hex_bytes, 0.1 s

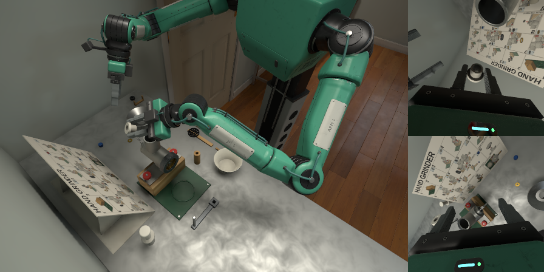R -284 519 590, -20 89 -41, -23 37 90, 93. L -210 533 464, -90 43 3, 13 36 -92, 35. Base. Camera 864, 1 77 63, 100 -2 0

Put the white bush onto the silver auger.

8008008008008008002768887188C676B7D7A3EC54800800800
